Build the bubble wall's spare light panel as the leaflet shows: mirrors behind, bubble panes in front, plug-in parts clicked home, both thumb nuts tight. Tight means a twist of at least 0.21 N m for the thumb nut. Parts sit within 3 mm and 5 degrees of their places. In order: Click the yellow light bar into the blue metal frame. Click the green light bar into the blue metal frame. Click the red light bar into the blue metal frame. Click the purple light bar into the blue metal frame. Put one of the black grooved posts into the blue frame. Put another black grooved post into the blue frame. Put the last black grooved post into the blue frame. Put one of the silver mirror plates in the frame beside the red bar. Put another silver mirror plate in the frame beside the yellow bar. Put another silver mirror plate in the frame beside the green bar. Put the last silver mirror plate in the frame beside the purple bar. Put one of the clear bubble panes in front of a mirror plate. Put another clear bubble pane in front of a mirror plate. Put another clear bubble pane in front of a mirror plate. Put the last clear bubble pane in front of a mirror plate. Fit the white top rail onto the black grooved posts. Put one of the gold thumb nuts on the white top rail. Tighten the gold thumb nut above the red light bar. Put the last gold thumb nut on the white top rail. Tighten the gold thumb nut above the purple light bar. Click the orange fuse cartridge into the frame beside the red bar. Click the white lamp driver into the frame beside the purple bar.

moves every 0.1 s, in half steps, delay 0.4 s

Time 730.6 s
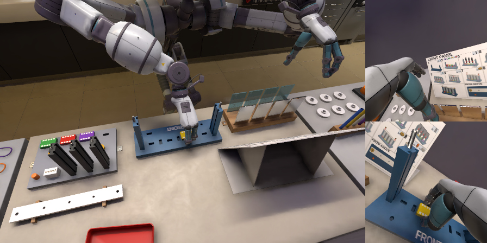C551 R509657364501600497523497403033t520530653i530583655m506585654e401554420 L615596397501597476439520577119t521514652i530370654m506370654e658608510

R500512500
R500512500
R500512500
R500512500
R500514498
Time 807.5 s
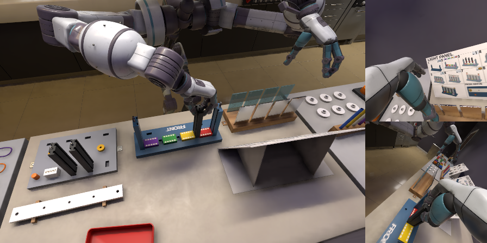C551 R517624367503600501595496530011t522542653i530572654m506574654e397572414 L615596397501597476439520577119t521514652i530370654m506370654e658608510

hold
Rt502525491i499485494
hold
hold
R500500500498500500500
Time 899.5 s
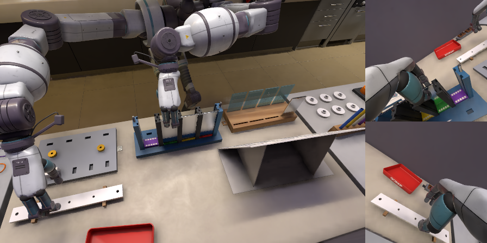C551 R408641296501600497523497403059t522519653i530598655m505598654e367584432 L490626356501600495477505597016t521461653i530425655m506425655e581574447

L502472500t500502501i500497500m500497500
L502456498t500502500i500497500
L502444498e492472508
L510438502e500466514
L524442504502500500500e512472516
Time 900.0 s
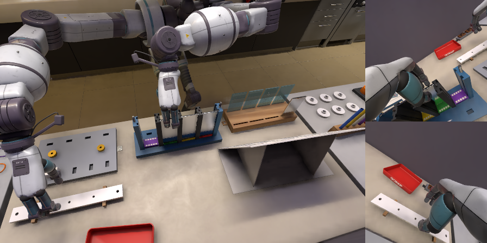C551 R408641296501600497523497403059t522519653i530598655m505598654e367584432 L490623356501600495477505597020t521463654i530422655m506422655e581573448

L546458511e534482518
L562476517e554490523
L578492521500498500500e570498527
L586500521e576504531
L588502521e578506535
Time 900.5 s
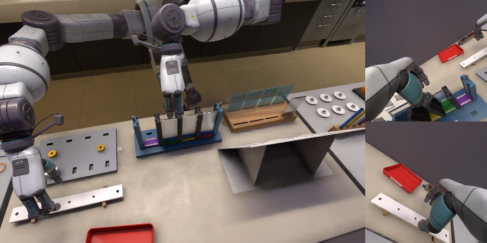C551 R408641296501600497523497403059t522519653i530598655m505598654e367584432 L495609357501600496477504597023t521464653i530420655m506420655e584566451

L586504521e574508537
L586500521e571508539
L588502521e569510541
L586500521e567508543
L584504521e563512543
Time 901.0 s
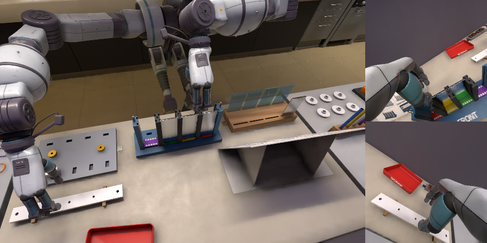C551 R408641296501600497523497403059t522519653i530598655m505598654e367584432 L518608363501600495476505597023t521464653i530420655m506420655e604566460

L586502521e561512545
L588506523e563516549
L588504525e561514551
L586510527e559518553
L584514527e555518553
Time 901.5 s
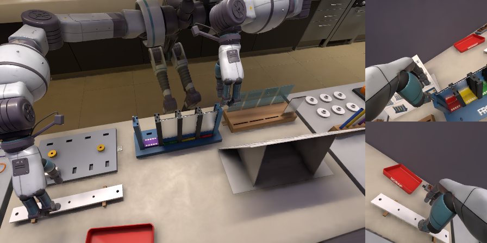C551 R408641296501600497523497403059t522519653i530598655m505598654e367584432 L539609368501600495476505597023t521464653i530420655m506420655e619569470

L582518525e551522551
L582516525e549522553
L586520525e549524557
L586518525e545522559
L584514525e541522557
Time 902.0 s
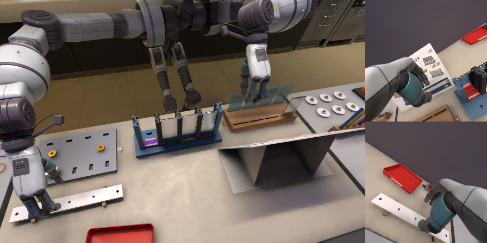C551 R408641296501600497523497403059t522519653i530598655m505598654e367584432 L565612376501600495476505597023t521464653i530420655m506420655e638575487

L582512527e539522557
L580510525e535518556
L580514523e531518554
L580514523
L582514525
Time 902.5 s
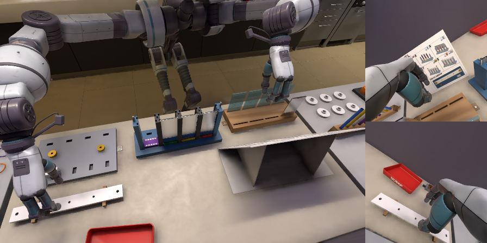C551 R408641296501600497523497403059t522519653i530598655m505598654e367584432 L588616383501600495476505597023t521464653i530420655m506420655e651581503

L584516529
L586516533e525518562
L584516533e523516564
L568520525
L548530517
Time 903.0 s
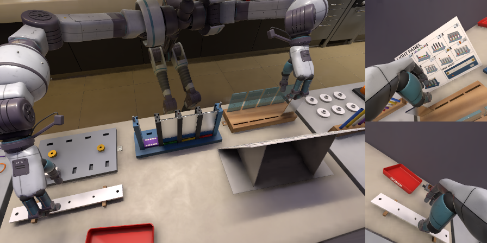C551 R408641296501600497523497403059t522519653i530598655m505598654e367584432 L607620389501600496476504597023t521464653i530420655m506420655e657586515

L528538508
L516542504
L508536502
L504528502
L500518500
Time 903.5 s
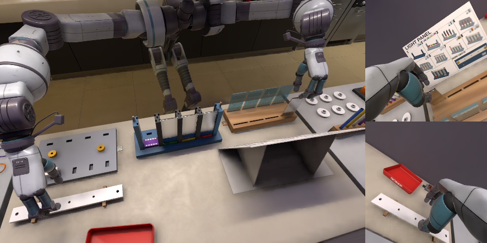C551 R408641296501600497523497403059t522519653i530598655m505598654e367584432 L626627396501600496476504597023t521464653i530420655m506420655e663593530

L498510500
L498506500
hold
hold
hold
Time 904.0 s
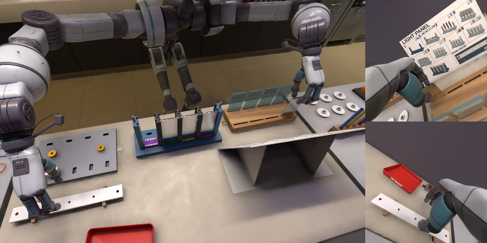C551 R408641296501600497523497403059t522519653i530598655m505598654e367584432 L627634397501600496476504597023t521464653i530420655m506420655e664596531

hold
Lt500496500i500504500m500504500
Lt501497500i500502500m500501500
L500500498t501493499i500505499m500503499
Lt500498500i500502500m500502500e500492502
Lt500497500i500504500m500505500
Lt500498500i500504500m500505500
Lt500497500i500505500m500505500
